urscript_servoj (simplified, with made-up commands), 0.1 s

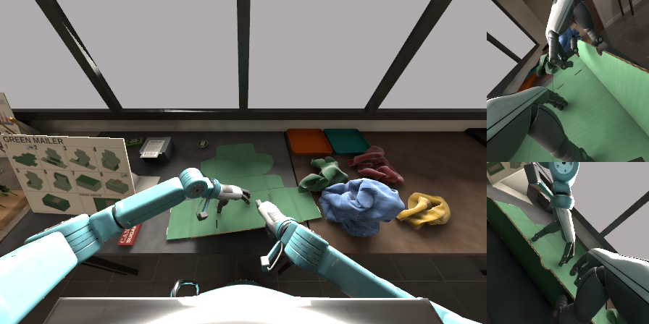R joints 6 29 -53 131 -11 -72 42, 330 -68 909, 16 6 -98, 92 34 17, 28, tips 17 17 107, 16 76 107, 6 44 74. L joints 40 30 -64 98 54 -52 -15, 407 39 867, 1 -2 -100, -35 94 -2, 96, tips 16 12 123, 21 -105 124, 4 -107 125. Torso joints 398. Base. Head 0 49. Camera 118 0 1452, 66 0 -75, 0 -100 0
right: servoj([0.1008, 0.5034, -0.9168, 2.2899, -0.1929, -1.2538, 0.7300])
right: rq_move(182)
right: set_thumb([0.017, 0.017, 0.107])
right: set_index([0.016, 0.076, 0.107])
right: set_middle([0.006, 0.044, 0.074])
left: servoj([0.6935, 0.5213, -1.1214, 1.7078, 0.9403, -0.9110, -0.2669])
left: rq_move(0)
left: set_thumb([0.016, 0.012, 0.123])
left: set_index([0.021, -0.105, 0.124])
left: set_middle([0.004, -0.107, 0.125])
set_torso([0.398])
set_base([0.000, 0.000, 0.0000])
set_head([0.0015, 0.8502])

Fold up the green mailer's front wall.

right: servoj([0.0856, 0.5102, -0.9309, 2.3097, -0.2154, -1.2637, 0.7411])
right: rq_move(185)
right: set_thumb([0.016, 0.019, 0.105])
right: set_index([0.016, 0.077, 0.108])
right: set_middle([0.006, 0.044, 0.075])
left: servoj([0.6947, 0.5191, -1.1278, 1.7005, 0.9421, -0.9219, -0.2696])
left: set_thumb([0.015, 0.013, 0.123])
left: set_middle([0.005, -0.102, 0.126])
set_base([0.000, 0.000, -0.0002])
set_head([0.0043, 0.8491])
